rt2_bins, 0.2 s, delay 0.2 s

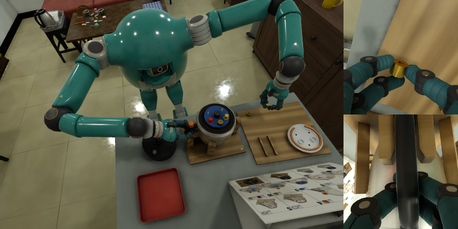R 484 97 131, 1 84 -54, -100 1 0, 0, tips 0 13 138, 12 0 142, -12 -3 142. L 412 465 78, -1 0 -100, 95 32 -1, 4, tips 0 13 145, 12 -15 147, -12 -2 145. Base. Camera 798 20 784, -54 1 -84, 19 97 -11

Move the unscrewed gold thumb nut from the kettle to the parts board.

0 128 128 128 128 128 128 255 128 128 128 128 128 128 128 128 128 128 128 118 128 128 128 255 128 128 128 128 128 128 128 128 128 128 128 128
